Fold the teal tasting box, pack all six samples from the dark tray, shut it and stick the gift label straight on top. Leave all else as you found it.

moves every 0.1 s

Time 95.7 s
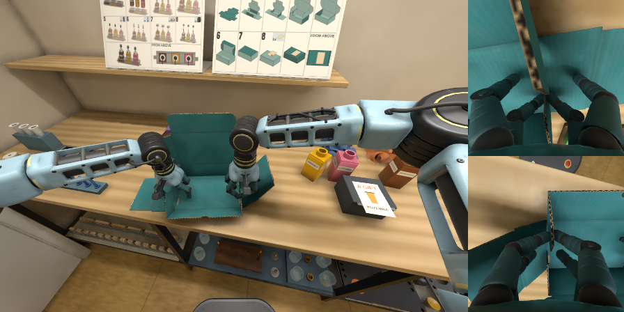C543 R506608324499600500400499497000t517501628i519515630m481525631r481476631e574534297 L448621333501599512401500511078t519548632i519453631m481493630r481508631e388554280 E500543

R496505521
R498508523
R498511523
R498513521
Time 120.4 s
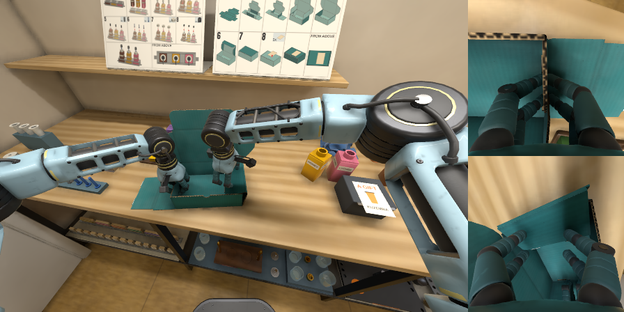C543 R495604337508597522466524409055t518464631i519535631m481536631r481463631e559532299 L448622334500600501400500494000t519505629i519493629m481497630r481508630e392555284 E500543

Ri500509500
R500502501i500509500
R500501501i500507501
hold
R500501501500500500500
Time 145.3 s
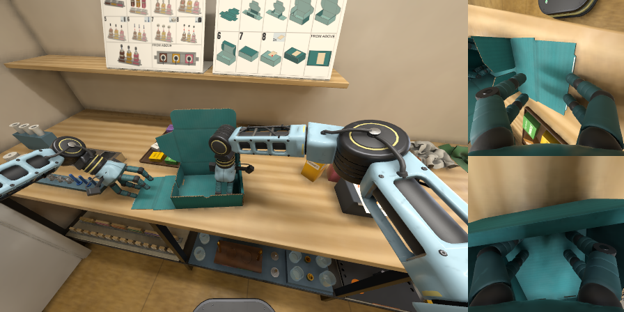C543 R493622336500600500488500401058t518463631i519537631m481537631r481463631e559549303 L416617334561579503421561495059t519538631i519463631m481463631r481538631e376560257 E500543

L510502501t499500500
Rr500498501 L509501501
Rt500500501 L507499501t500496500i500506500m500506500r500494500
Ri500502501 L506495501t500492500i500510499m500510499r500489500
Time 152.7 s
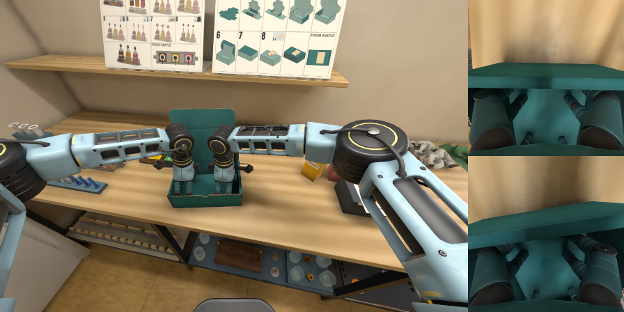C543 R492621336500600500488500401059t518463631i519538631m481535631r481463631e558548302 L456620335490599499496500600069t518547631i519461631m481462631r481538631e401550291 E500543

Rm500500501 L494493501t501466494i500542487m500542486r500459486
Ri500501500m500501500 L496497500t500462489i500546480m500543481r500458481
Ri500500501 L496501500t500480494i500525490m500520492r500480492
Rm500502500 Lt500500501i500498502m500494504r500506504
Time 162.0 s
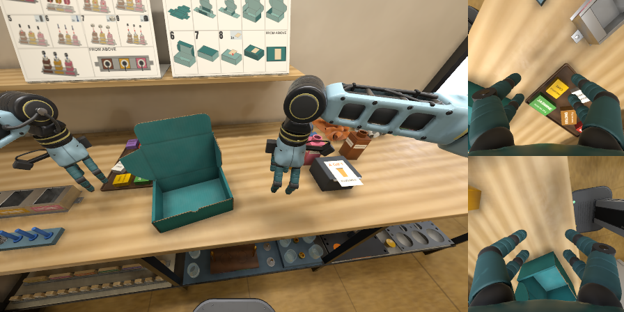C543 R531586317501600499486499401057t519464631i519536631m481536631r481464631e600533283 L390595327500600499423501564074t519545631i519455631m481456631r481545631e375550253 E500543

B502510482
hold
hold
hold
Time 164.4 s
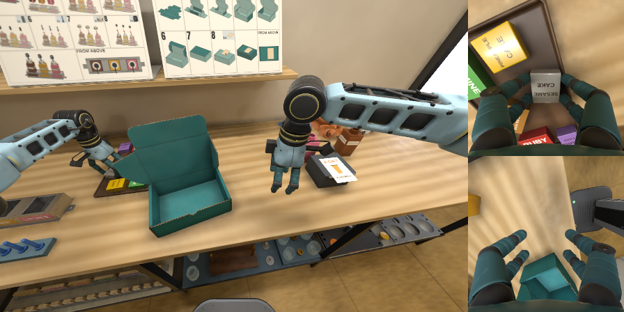C543 R531586317501600499486499401057t519464631i519536631m481536631r481464631e599533283 L378618355500600500402500518043t519529631i519470631m481471631r481529631e389555279 E500543

Lt500498499m500504499
Lt500495499i500510498m500510498r500490498
Lt500491498i500515496m500515496r500485496
Li500516496m500516496r500484496
Lm500515496
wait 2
L507476489500503500500
L513453479500506500500
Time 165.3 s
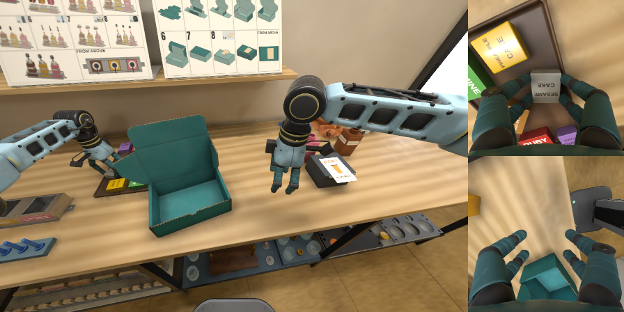C543 R531586317501600499486499401057t519464631i519536631m481536631r481464631e599533283 L378617354500600500402500519040t519528631i519472631m481472631r481528631e388555278 E500543

L520434468500510500500
L524429460500512500500e479476466
L527429457499513500500e483480468
L528430456499513500500
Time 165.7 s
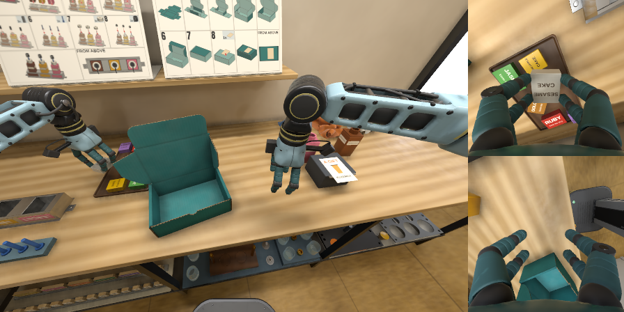C543 R531585317501600499486499401057t519464631i519536631m481536631r481464631e599533283 L385596343499600501405499530040t519528631i519472631m481472631r481528631e381547266 E500543

L528431456499513499500
L528431456499514499500
L528431456498514499500
L530431456498514500500e500481490
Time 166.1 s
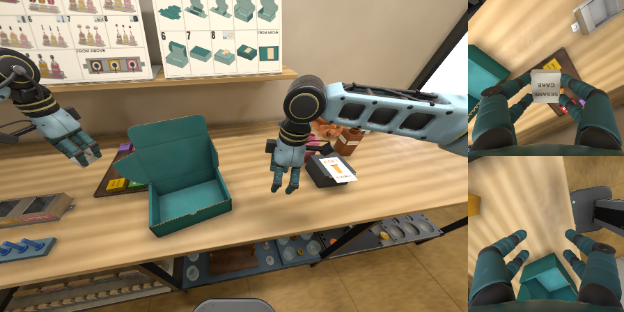C543 R531585317501600499486499401057t519464631i519536631m481536631r481464631e599533283 L394573329500600502410499544040t519528631i519472631m481472631r481528631e377544258 E500543

L537435458498514500500e504469490
L546441462499514500500e508460490
L560455471499514500500e513459498
L571470480499514500500e517464509
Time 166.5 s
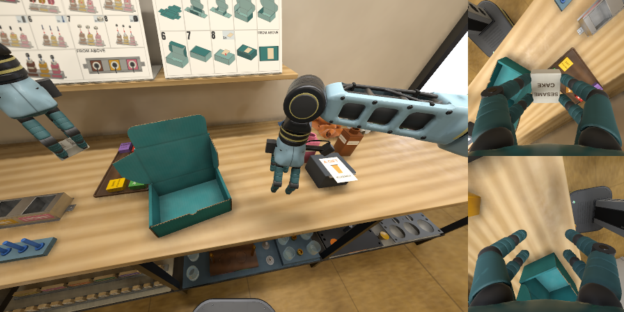C543 R531585318501600499486499401057t519464631i519536631m481536631r481464631e599533284 L408554317499600502419498558040t519528631i519472631m481472631r481528631e379533255 E500543

L580484489498514500500e522468520
L584493495499514499500e527469526
L586499498499514499500e532471529
L586503499499513498500e536473531
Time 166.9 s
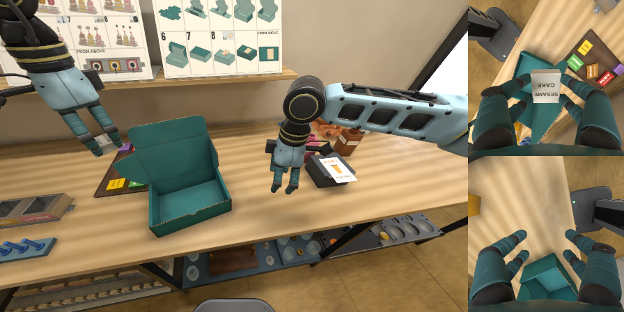C543 R531586318501600499486499401057t519464631i519536631m481536631r481464631e599533283 L434550315498600501429498570040t519528631i519472631m481472631r481528631e387523262 E500543

L583514502500514499500e538479533
L577528505500514498500e537487534
L563546510500514499500
L549561514500514498500
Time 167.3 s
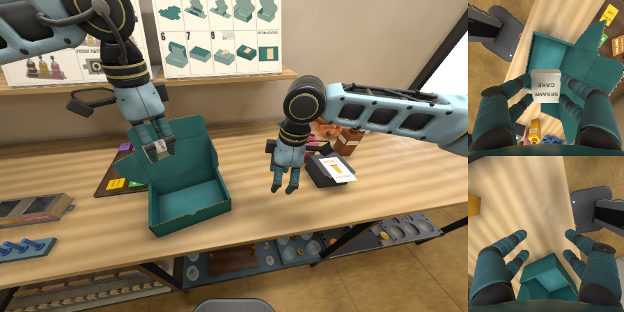C543 R531586317501600499486499401057t519464631i519536631m481536631r481464631e599533283 L460558317498600500440499580040t519528631i519472631m481472631r481528631e399517273 E500543

L538571516500514498500
L532575517500514498500
L529577517501514499500
L527578517501513499500e523525529
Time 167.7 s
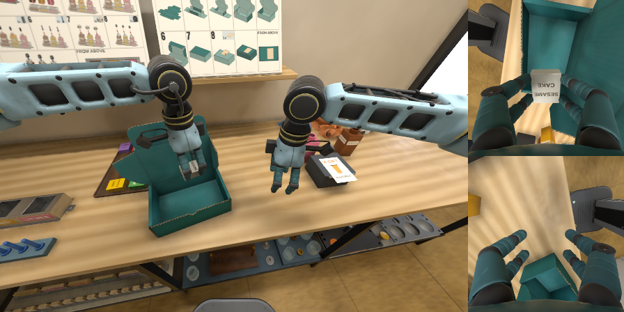C543 R531586317501600499486499401057t519464631i519536631m481536631r481464631e599533283 L471582322499600499454500589040t519528631i519472631m481472631r481528631e406524284 E500543

L520580513501510499500
L513579508501506499500
L505569503
L501556500
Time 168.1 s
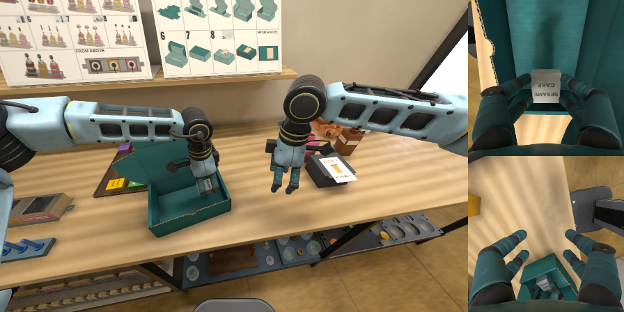C543 R531585317500600499486499401057t519464631i519536631m481536631r481464631e599533283 L477607326499600499462500592040t519528631i519472631m481472631r481528631e412532291 E500543

L500538499
L500524499501501499500
L500514499
L500508499
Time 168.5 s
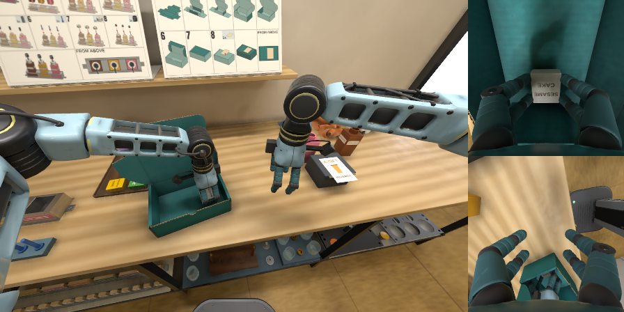C543 R531585317500600499486499401057t519464631i519536631m481536631r481464631e599533283 L477618326499600500462500593040t519528631i519472631m481472631r481528631e413537293 E500543

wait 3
Lt500496500i500507499m500507499r500492499
Lt500499500i500499500m500499500r500499500
Lt500502500i500498500m500498500r500502500
Lt500504500i500496500m500496500r500504500
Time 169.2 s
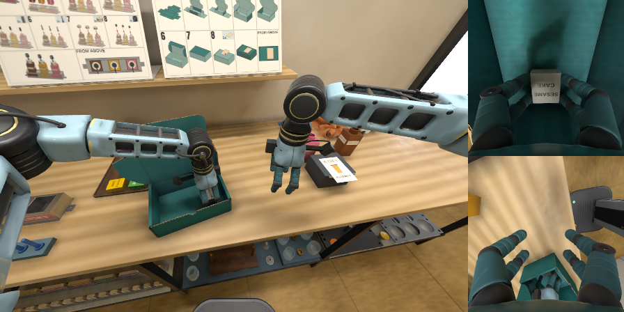C543 R531585317500600499486499401057t519464631i519536631m481536631r481464631e599533283 L477619326500600500462500593043t519529631i519470631m481470631r481530631e413537293 E500543

Lt500511500i500490500m500490500r500511500
Lt500517500i500484500m500484500r500516500
Lt500513500i500487500m500487500r500513500
Lt500507500i500492500
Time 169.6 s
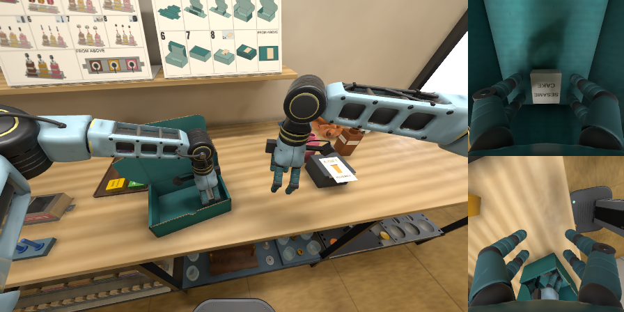C543 R531585317500600499486499401057t519464631i519536631m481536631r481464631e599533283 L477619326500600500462500593072t519545631i519456631m481457631r481544631e413537293 E500543

Lr500503500
hold
L500486499
L500461499
L498438496
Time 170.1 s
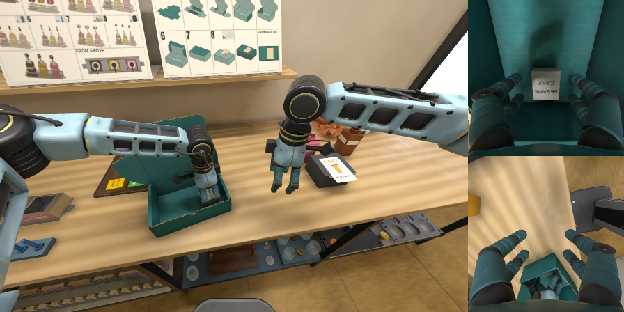C543 R531585317500600499486499401057t519464631i519536631m481536631r481464631e599533283 L477615326500600500462500593074t519545631i519455631m481455631r481545631e412536292 E500543

L493426492e488470482
L486425483500501500500e482470477
L476429475500502500500e474474471
L466436468499503500500e466481465
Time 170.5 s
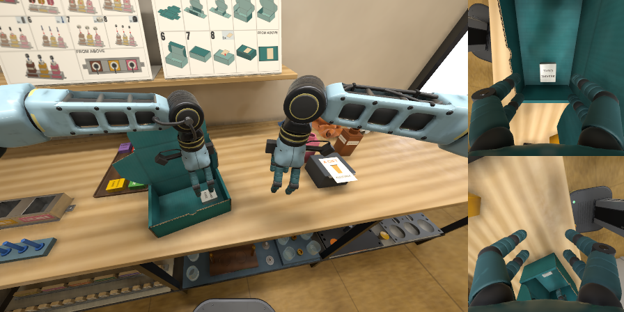C543 R531586317500600499486499401057t519464631i519536631m481536631r481464631e599533283 L473591322500600501463499593074t519545631i519455631m481455631r481545631e406526285 E500543

L457442465
L447452466499503501500
L438464469499503501500
L429477474499503501500
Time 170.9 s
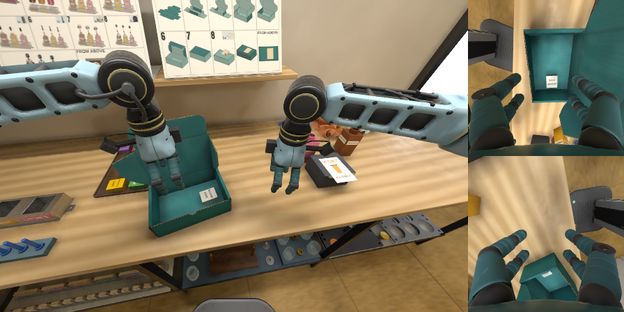C543 R531586317500600499486499401057t519464631i519536631m481536631r481464631e599533283 L457574312501600502466499594074t519545631i519455631m481455631r481545631e392525271 E500543

L424489478498503501500
L421496481
L420501483499503502500
L422507490499503502500
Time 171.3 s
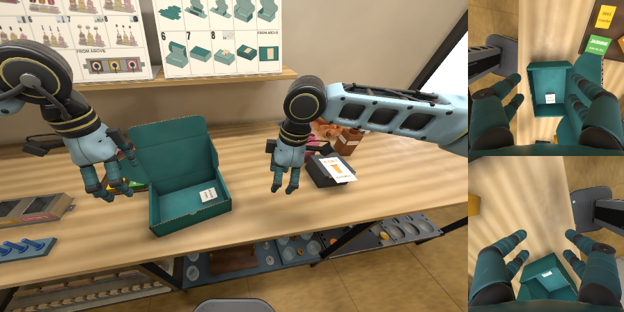C543 R531586318500600499486499401057t519464631i519536631m481536631r481464631e599533283 L432571306501600501469499595074t519545631i519455631m481455631r481545631e378537255 E500543

L425516502499503502500
L434527518499503502500
L444537533
L454545543500503502500
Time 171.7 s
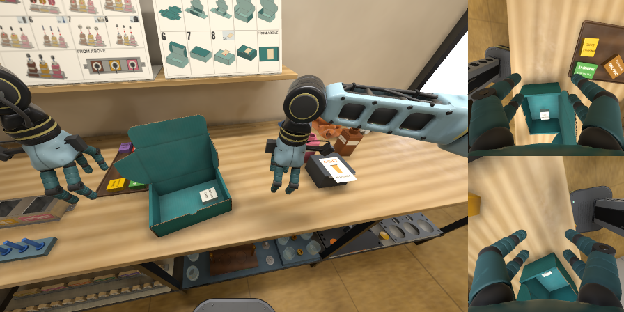C543 R531586318501600499486499401057t519464631i519536631m481536631r481464631e599533284 L409579310502600500472500596074t519545631i519455631m481455631r481545631e373547246 E500543

L461549549e505495518
L464550552501503502500
L465550553501503502500
L468545548
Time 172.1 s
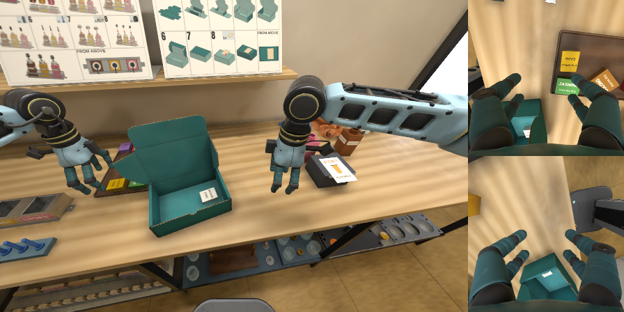C543 R531586318501600499486500401057t519464631i519536631m481536631r481464631e599533283 L397595327501600499475502597074t519545631i519455631m481455631r481545631e376545254 E500543

L474538540502502502500
L482526527
L490514515
hold
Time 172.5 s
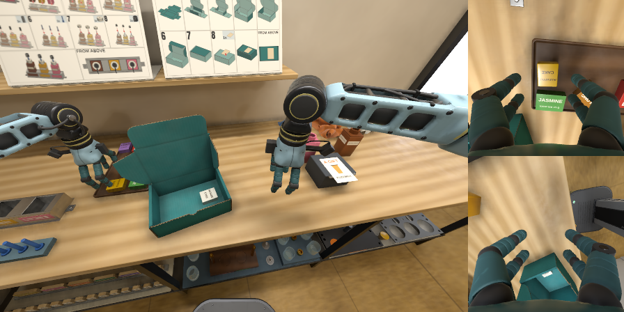C543 R531586317501600499486499401057t519464631i519536631m481536631r481464631e599533283 L390605337500600499477501597074t519545631i519455631m481455631r481545631e379545262 E500543

L499501501
hold
hold
L501517500500501500500t500488500i500512500m500512500r500488500
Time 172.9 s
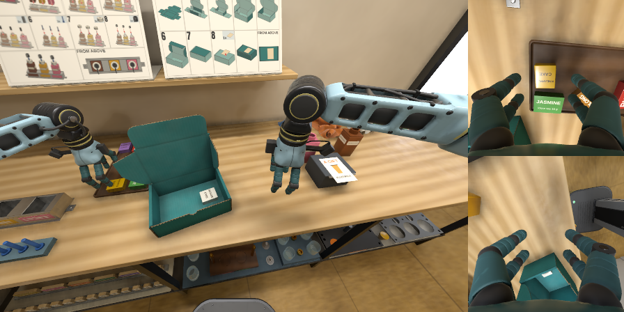C543 R531586317501600499486499401057t519464631i519536631m481536631r481464631e599533283 L389606338500600500477500597074t519545631i519455631m481455631r481545631e379545262 E500543

L501533500
L501539500t500488500i500512500m500512500r500489500
L500532500t500489500i500512500m500512500r500488500
L500519499t500497500i500504500m500504500r500496500
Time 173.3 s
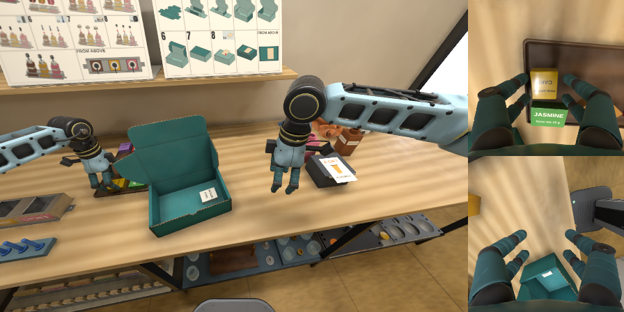C543 R531586317501600499486499401057t519464631i519536631m481536631r481464631e599533283 L389617338500600499478500597048t519532631i519467631m481468631r481533631e379548264 E500543

Lt500494499i500509499m500509499r500490499
Lt500490498i500514497m500514497r500486497
Lt500489497i500516496m500516496r500484496
hold
Lt500491498
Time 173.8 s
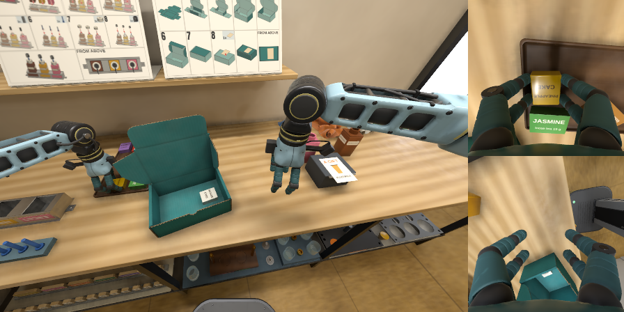C543 R531586317501600499486499401057t519464631i519536631m481536631r481464631e599533283 L389619338500600500478500597040t519528631i519472631m481472631r481528631e379548264 E500543

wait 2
L508478488
L515457476501499500500
L524441463501498500500
L528438455500497500500
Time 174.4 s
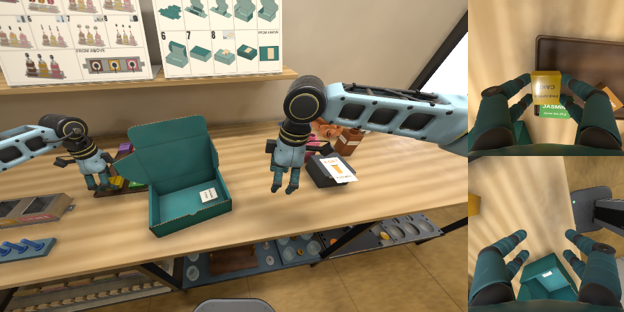C543 R531586317501600499486499401057t519464631i519536631m481536631r481464631e599533283 L393609332500600501477499597040t519528631i519472631m481472631r481528631e377548257 E500543

L531440451
L532441450499498499500
L533442450498497499500
L535443451
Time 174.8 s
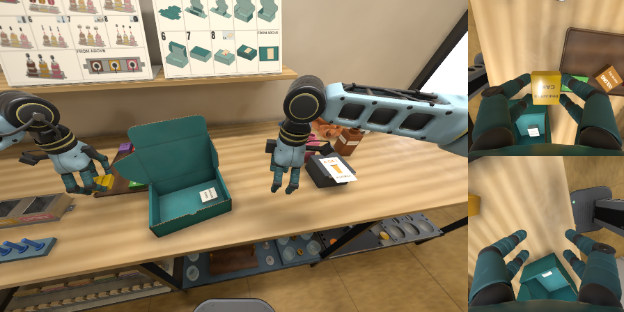C543 R531586318501600499486499401057t519464631i519536631m481536631r481464631e599533283 L403589317500600502474498596040t519528631i519472631m481472631r481528631e373549247 E500543

L543448456498497500500
L554455465e505478509
L566468480498497500500e511466524
L574480494e519457536
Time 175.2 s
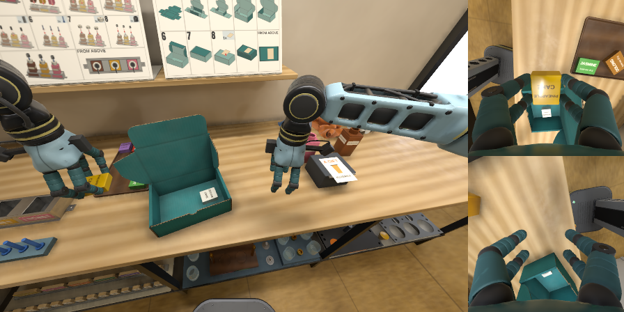C543 R531585318501600499486499401057t519464631i519536631m481536631r481464631e599533284 L419574305499600502471498596040t519528631i519472631m481472631r481528631e374544248 E500543

L580490505498497499500e527455545
L582496511499497499500e535456549
L582503515e542461551
L579510518500497498500e547468550
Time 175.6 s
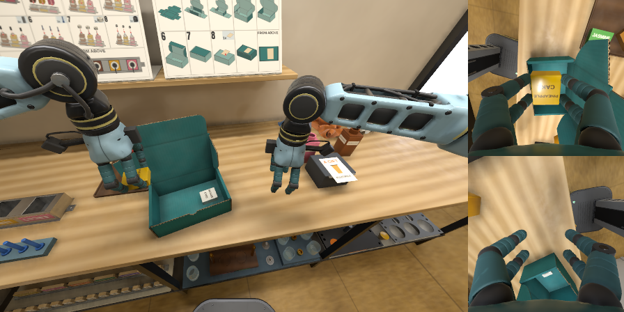C543 R531586318501600499486499401057t519464631i519536631m481536631r481464631e599533283 L445572308498600500467499595040t519528631i519472631m481472631r481528631e385529264 E500543

L573523523
L565535528500497498500
L555548532501497498500
L545557533501497499500
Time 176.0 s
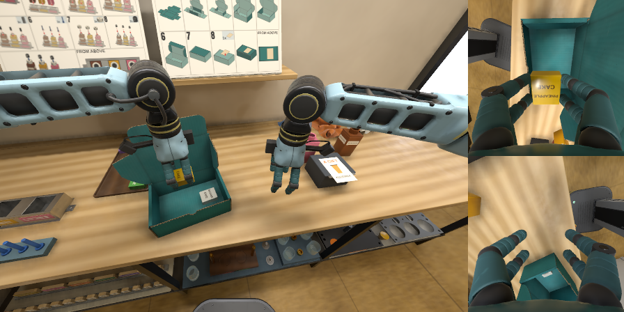C543 R531586317501600499486499401057t519464631i519536631m481536631r481464631e599533283 L467581317499600499464500593040t519528631i519472631m481472631r481528631e401524280 E500543

L534565529
L525569522
L515563514502499498500e518522520
L507552506
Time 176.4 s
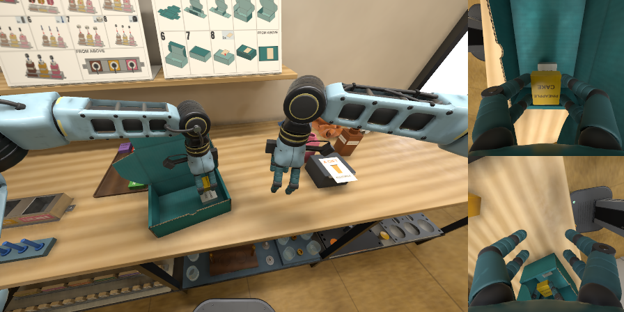C543 R531586317501600499486499401057t519464631i519536631m481536631r481464631e599533283 L476603325499600499463501593040t519528631i519472631m481472631r481528631e411531290 E500543

L502536501
L500523499
L500514499
L500508499
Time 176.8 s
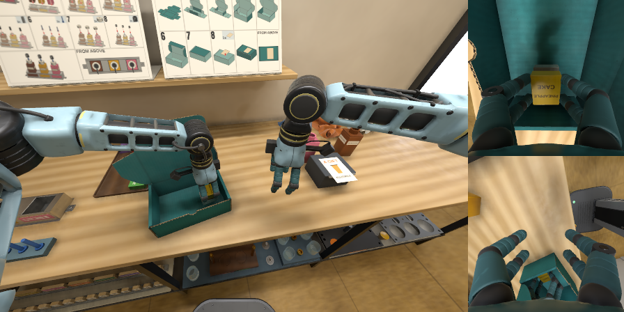C543 R531586317501600499486499401057t519464631i519536631m481536631r481464631e599533283 L477613326500600500462500593040t519528631i519472631m481472631r481528631e412534292 E500543

hold
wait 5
L499500499
hold
hold
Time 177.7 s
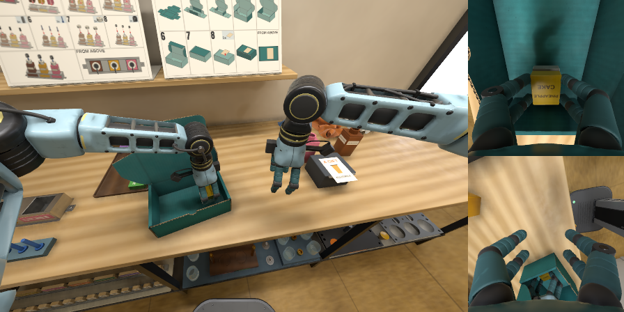C543 R531586317500600499486499401057t519464631i519536631m481536631r481464631e599533283 L477614326500600501462500593040t519528631i519472631m481472631r481528631e412535292 E500543

Lt500496499i500507498m500507498r500493498
Lt500501500i500500501m500499500r500499500
Lt500502500i500498500m500498500r500502500
Lt500504500i500496500m500496500r500504500
Lt500508500i500492500m500492500r500508500
Lr500508500
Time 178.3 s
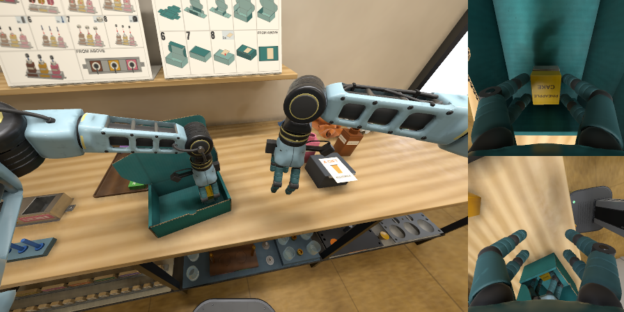C543 R531586317500600499486499401057t519464631i519536631m481536631r481464631e599533283 L477614326500600500462500593051t519534631i519466631m481467631r481534631e412535292 E500543

Li500495500m500495500r500505500
hold
L499485499
L499459498
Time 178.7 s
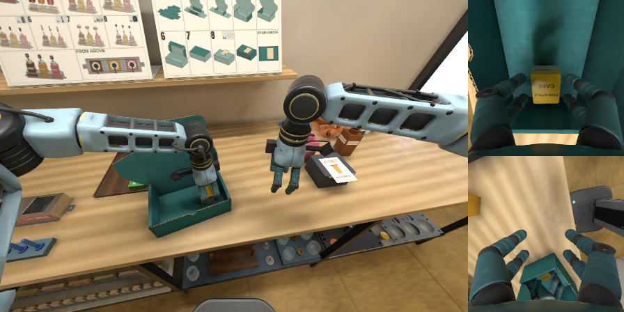C543 R531586317500600499486499401057t519464631i519536631m481536631r481464631e599533283 L477612326500600500462500593058t519537631i519463631m481463631r481537631e412535292 E500543

L496435497503503501500
L489423494507508501500
L482420492512513503500
L475421490517517505500
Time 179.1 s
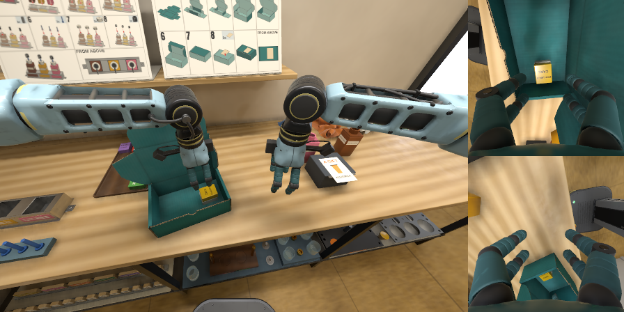C543 R531586317500600499486499401057t519464631i519536631m481536631r481464631e599533283 L473588325499600510471491595058t519537631i519463631m481463631r481537631e407526285 E500543

L471422489519519507500e474473462
L469422489521519510500
L465426491521518514500
L457432495521517518500
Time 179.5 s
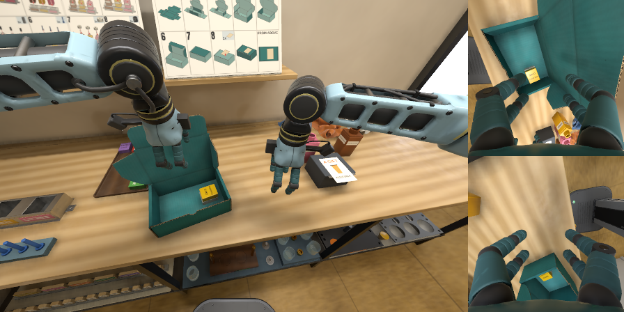C543 R531586317500600499486499401057t519464631i519536631m481536631r481464631e599533283 L462563323493594534494466594058t519537631i519463631m481463631r481537631e398518273 E500543

L446446502519515522500
L435463510518514526500
L427479516515512530500e473514473
L423491521513511532500e473520475
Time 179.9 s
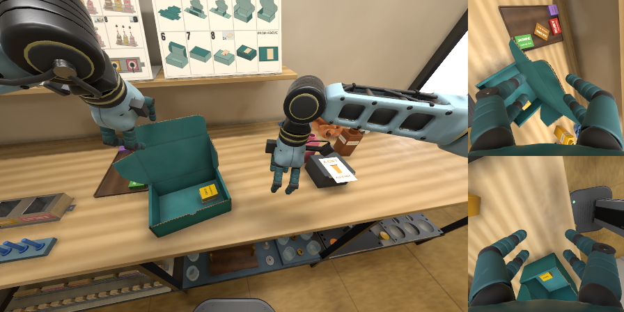C543 R531586318500600499486499401057t519464631i519536631m481536631r481464631e599533283 L441551327476581554521450584058t519537631i519463631m481463631r481537631e389520263 E500543

L422497523510510533500e474524477
L422500523507510533500e475530479
L422503524503510533500e477532480
L423506527500511531500e480534482
